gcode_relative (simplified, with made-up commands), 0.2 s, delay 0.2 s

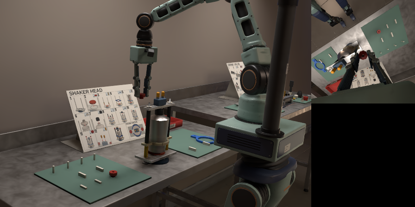R 475 118 322, 0 0 -100, 26 96 0, 30. Base. Camera -506 1277 619, 60 -77 -22, -78 -63 7

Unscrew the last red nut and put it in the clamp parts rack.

G91 G1 X-1.7 Y20.0 Z-22.4 A-0.1 B0.0 C-23.8 S26.9
